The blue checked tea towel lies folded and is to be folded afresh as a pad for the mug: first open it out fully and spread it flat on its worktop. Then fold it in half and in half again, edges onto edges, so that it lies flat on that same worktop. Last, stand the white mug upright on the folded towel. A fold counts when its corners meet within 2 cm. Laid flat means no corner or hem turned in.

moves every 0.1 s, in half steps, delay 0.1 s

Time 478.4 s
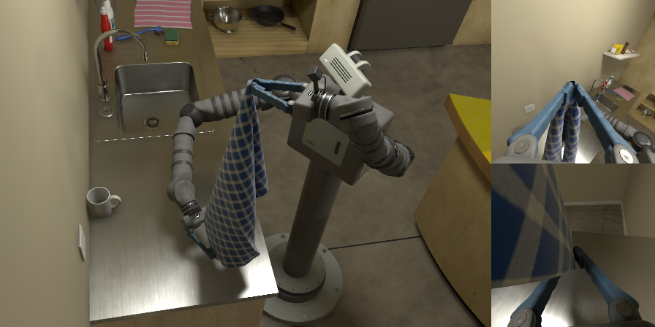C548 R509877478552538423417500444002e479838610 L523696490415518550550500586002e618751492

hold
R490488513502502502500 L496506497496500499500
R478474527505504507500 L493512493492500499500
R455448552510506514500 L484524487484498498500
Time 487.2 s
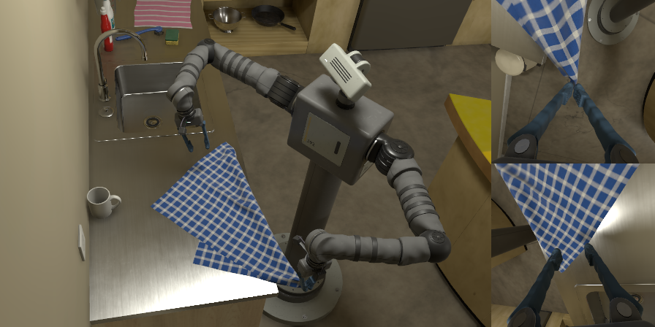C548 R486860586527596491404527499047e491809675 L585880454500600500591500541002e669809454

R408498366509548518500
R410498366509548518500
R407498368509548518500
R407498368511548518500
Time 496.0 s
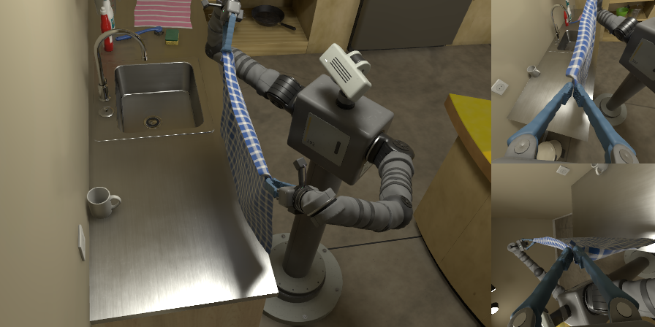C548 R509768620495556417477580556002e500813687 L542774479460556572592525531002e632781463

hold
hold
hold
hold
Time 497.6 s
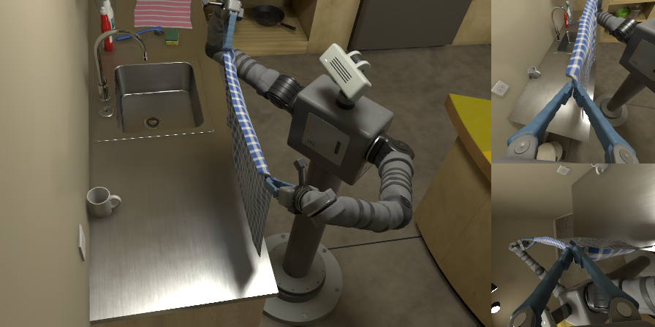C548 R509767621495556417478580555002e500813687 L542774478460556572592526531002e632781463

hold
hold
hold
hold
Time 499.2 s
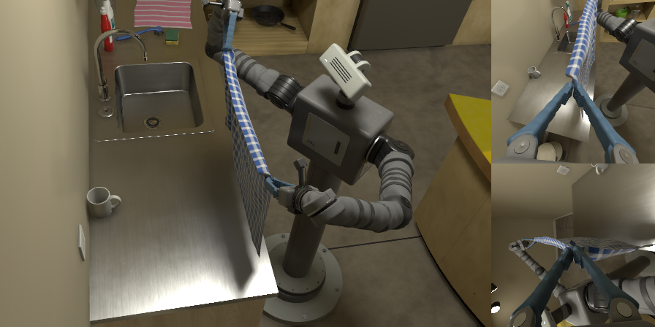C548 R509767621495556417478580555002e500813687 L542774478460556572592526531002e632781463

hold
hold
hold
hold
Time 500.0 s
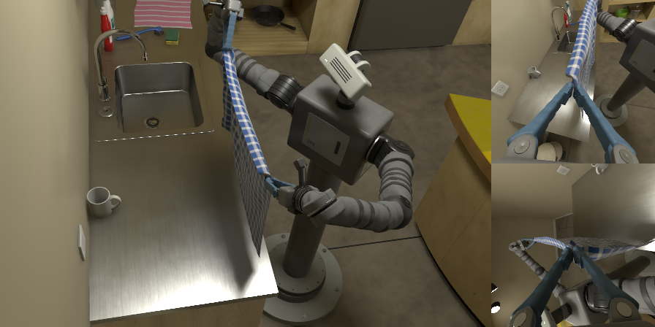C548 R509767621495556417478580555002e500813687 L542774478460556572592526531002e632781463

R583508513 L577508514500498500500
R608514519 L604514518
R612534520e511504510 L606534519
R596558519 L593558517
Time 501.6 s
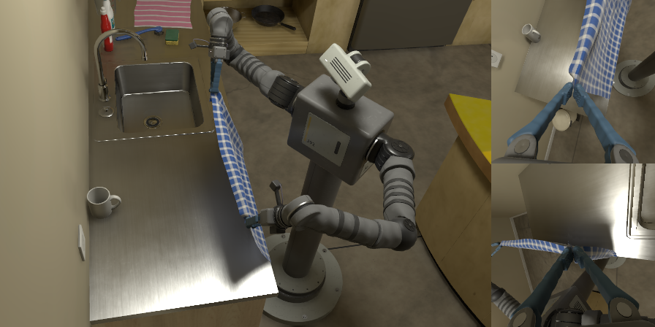C548 R497817618497584446479553582002e518830700 L530822475454580537588538528002e640799457

R379594481538504504500 L385584470457488503500
R377592481533504507500e457460475 L385584472459488506500
R378592479531504511500e456470471 L387580472462488510500
R378594477524504516500 L389580472465488515500
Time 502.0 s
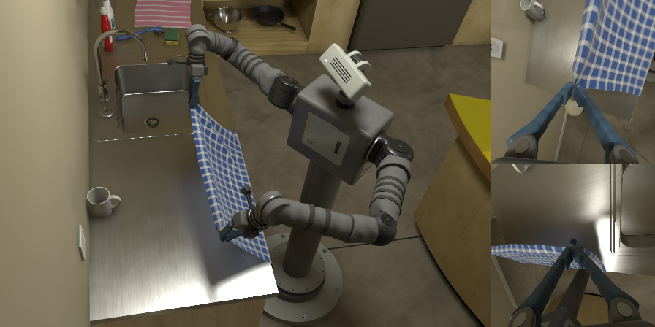C548 R475834615495594466479532592002e512820697 L509838470450586512586546523002e623800462

R378594477521504520500 L391578473469490519500
R380594477519504521500 L393578473470490522500
R378594475519504521500 L393576473470490522500
R378594475517504521500 L393576473470490522500
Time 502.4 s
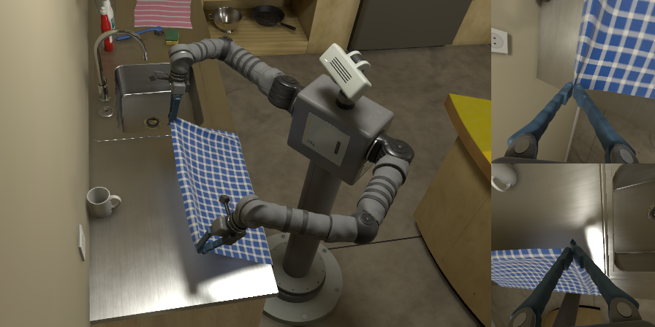C548 R458848612487596476478521595002e507818694 L493849466443582497580557519002e614805465

R378594475517504521500 L393576475470490522500
R378594477517504521500 L393576475472490522500
R378594475517504521500 L393576475472490522500
R380594477517504521500 L395576473472490522500
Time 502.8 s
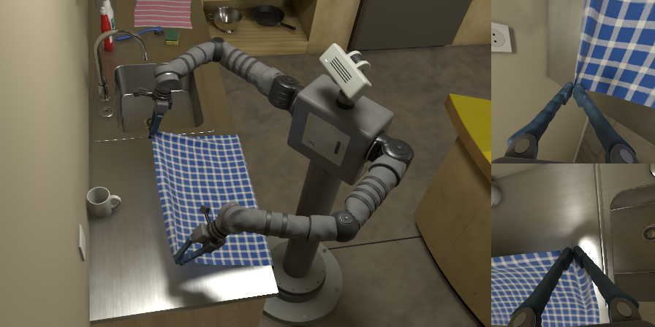C548 R436866608476596488479507597002e498814684 L473863462434572480571569512002e600816475

R396590478515504519500 L408570478475492520500
R414582482512502516500 L424562480479494517500
R439572486506502511500 L446550483486496514500
R459564492 L463542488490496511500
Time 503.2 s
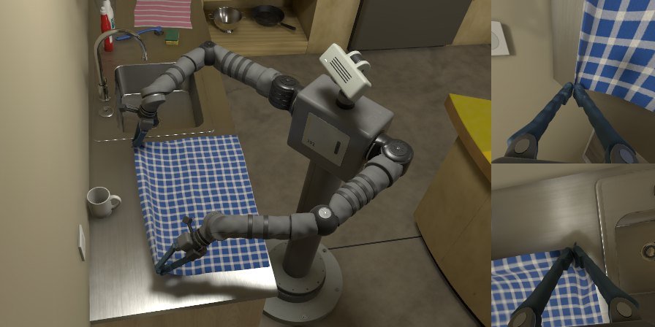C548 R422878605469595495480499598003e492813677 L461873459428563471565576506002e591824484

R477550494 L479530491495498507500
R486536496499500504517 L487522494497498506512
R488520496 L491512494
R488510496500500502540 L490506496498500502524
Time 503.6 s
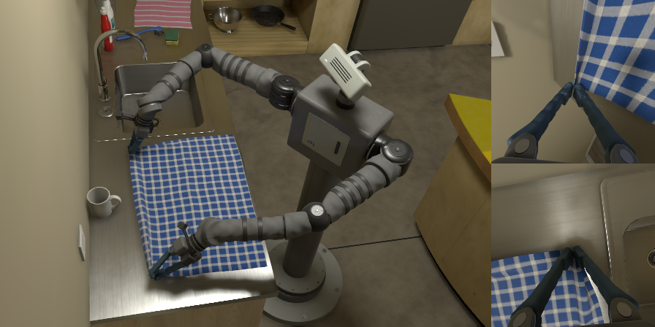C548 R418887605467594496480498598010e490814673 L456878458426559468561579504002e587829490

R488502496500500502534 L488502498
R490498496500500500500 L486498498500500500515
R488496496 L486492498
R488492496 L486488498500500500506
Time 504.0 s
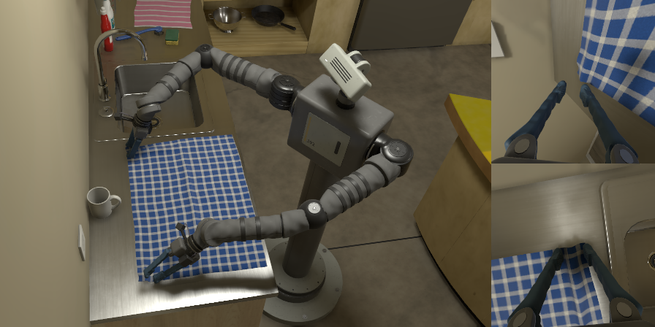C548 R416887604466594495480498598044e489814672 L454878457426559468561579504030e584829494

R490488496 L488480498
R494486497 L490478498
R496490499 L494482499
hold
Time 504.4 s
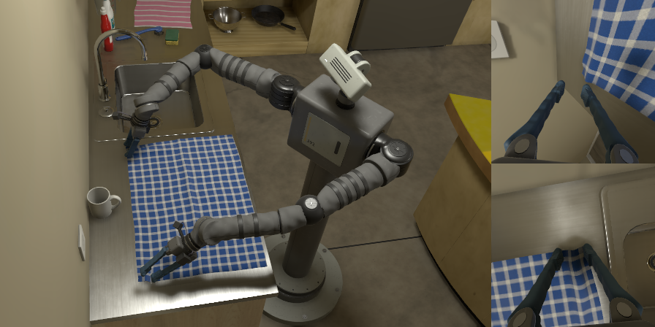C548 R415885604467594495480498598044e488814671 L453875457426559468561579504036e582828496

hold
hold
R507480497502500488500 L505484507507496497503
R515458492504500472500e481480467 L513466520515492494507
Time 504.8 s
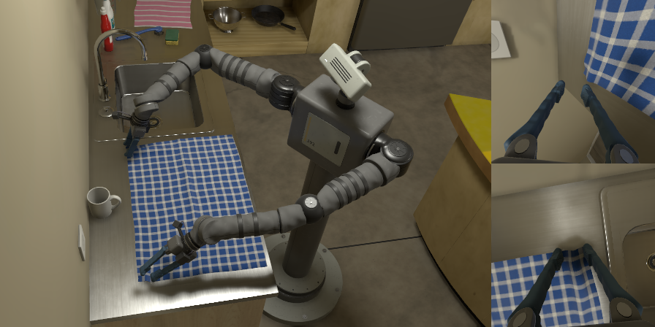C548 R415884604467594496480498598044e488813671 L453874457426559468561579504036e582827496

R527428482507502455500 L528440541526484490500
R537410469509502445500 L545430564535476485508
R543416448507500453500 L565436587537466484500e525438459
R541436430505500468500 L582456608537456482500
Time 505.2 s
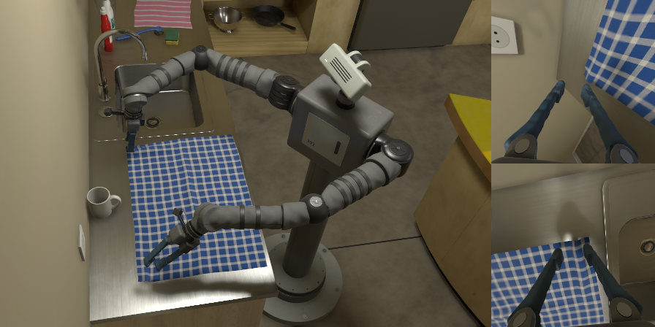C548 R419874601490599499481499598044e484809664 L457865464432567470564574521036e584821492

R535460418 L595476620535450481500
R532474414 L600486627533446483500
R528480411500500498500 L603492630533446483500
R528482409 L605494634533444481500
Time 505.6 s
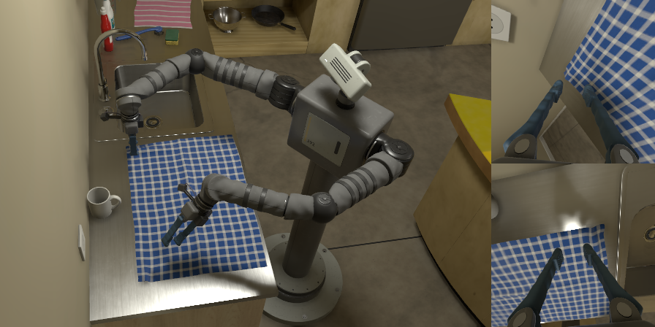C548 R425867588499600500481500598044e480805652 L472861483448579468560561552044e588811487

R528482411 L605494632533444481500
R528482411 L605494634533444481500e487466520
R528480411 L604492636533444481500
R528480409 L604492638535444481500
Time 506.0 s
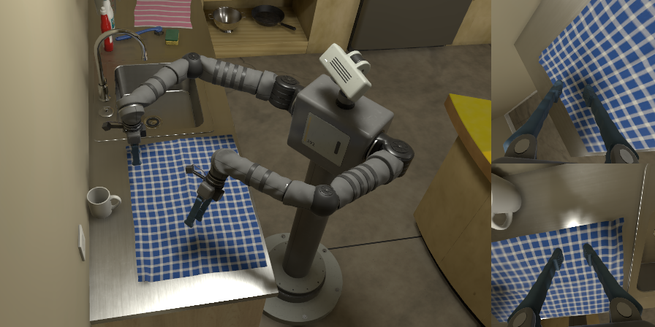C548 R430863571500600500480500598044e477802640 L492859507467590470542542581044e587803488

R528480411 L604492636533444481500
R528482411 L604492636533444481500
R528482411 L604492638533446481500e485508518
R528482411 L602490637533446481500e485520516
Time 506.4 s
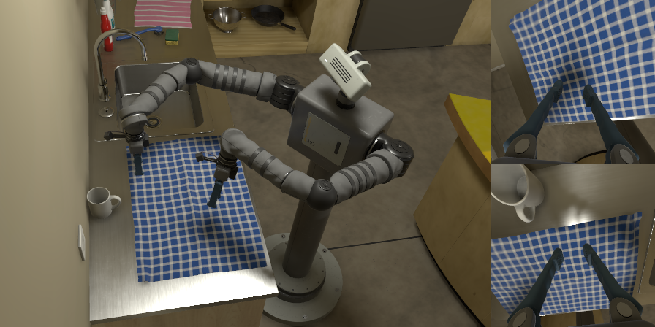C548 R434860558500600500480500598044e476801631 L506858526482596479520525595044e586800491

R528482411 L600490635533446483500e485532516
R527482415 L597490631531446483500e485538516
R523484429 L582492610527456486500
R517488446 L562494583522466487500
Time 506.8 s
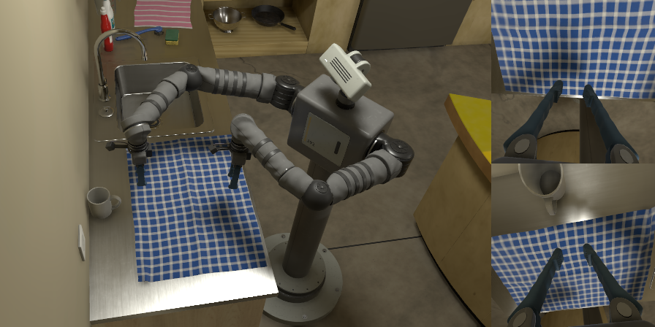C548 R438857544500600500480500598044e476799619 L523856548495600493492507599044e583804493

R509492469 L537498550513480492500
hold
hold
hold
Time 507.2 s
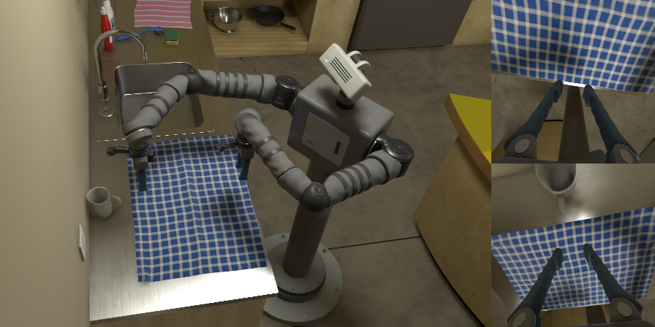C548 R440856538500600500480500598044e477798613 L529856556500600500480500598044e582809494

hold
hold
R497506522500486500500
R491514547500470500500
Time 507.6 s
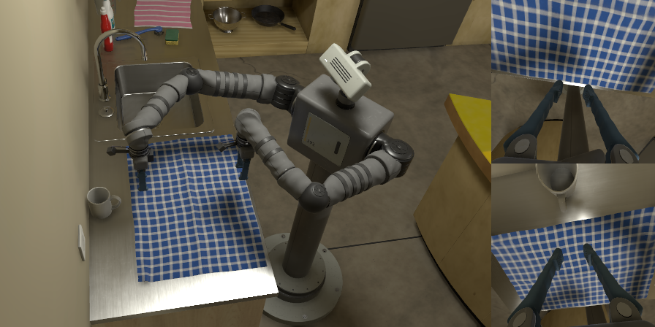C548 R440856538500600500480500598044e477798613 L529856556500600500480500598044e582809494

R480524588500444500500
R473532621500424500500
R469538645500408500500
R467540657500402498500
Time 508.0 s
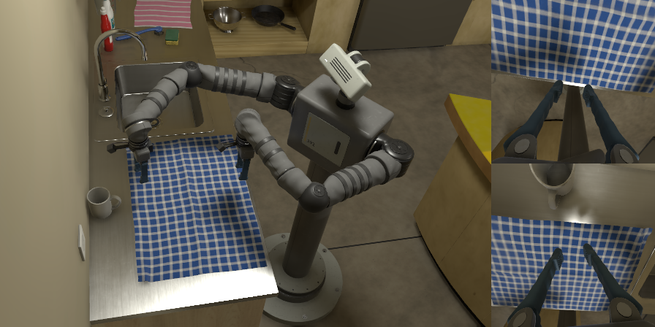C548 R436861556499600500445500583044e476800629 L529856556500600500480500598044e582809494

R467542659500400498500
R467546659500400498500
R467550657500404498500
R468556655502410500500
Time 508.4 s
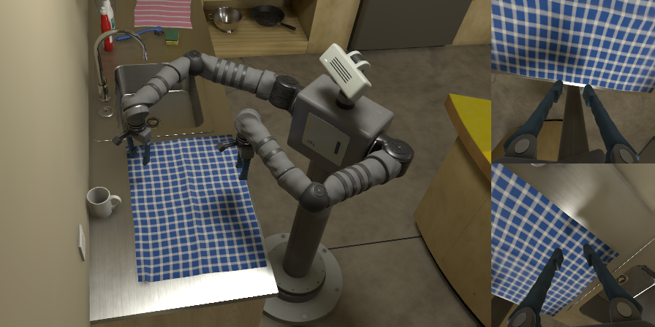C548 R432867579500600499412500547044e478802645 L529856556500600500480500598044e582809494

R470562653502414500500
R471564647502418500500
R476568628500430498500
R481568598500446500500
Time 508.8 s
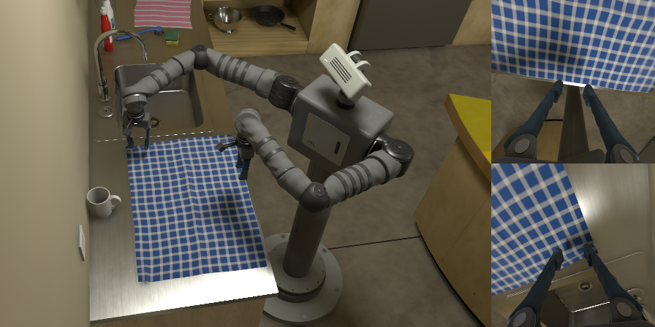C548 R426878606500600500400500495044e485809665 L529856556500600500480500598044e582809494

R486564561500468500500
R492552535502484500500
R495534521
R497518520
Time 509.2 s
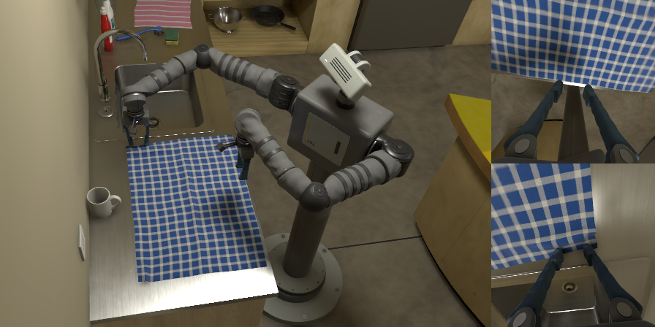C548 R425887614500600500402500481044e487811669 L529856556500600500480500598044e582809494

R497504522
R497494522
R498472512500500500500
R501448492500502500500
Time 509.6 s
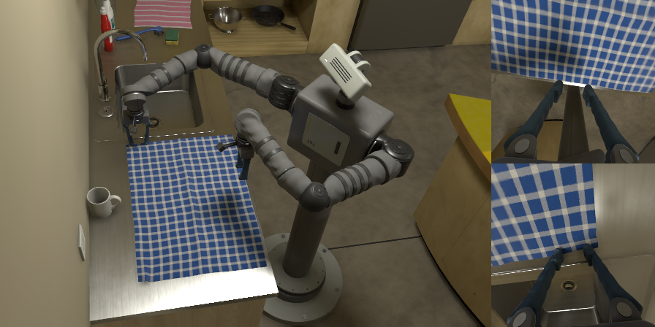C548 R424888618500600500402500480044e488812670 L529856556500600500480500598044e582809494

R506424462500512500500
R513414433500526500500
R520418398500546500500e474464447
R526428373500566500500
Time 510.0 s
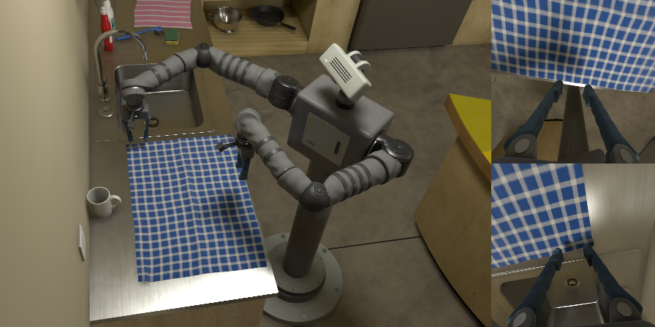C548 R426874609500600500400500492044e486809667 L529856556500600500480500598044e582809494

R531438353500578500500
R532444347500586500500
R533456343500590500500
R533466339500594500500
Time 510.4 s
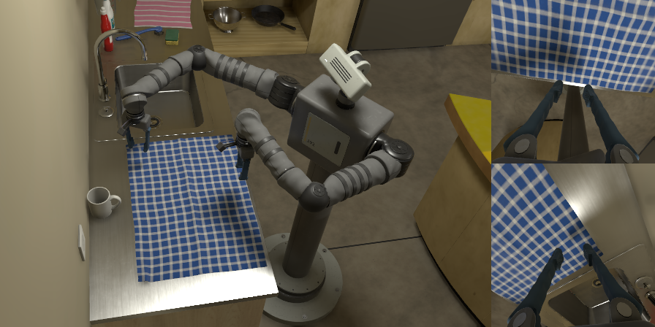C548 R430865588500600500405500532044e481804656 L529856556500600500480500598044e582809495

R534478337500598500500
R536488336500600500500
R536494338500602502500
R533496343498598502500
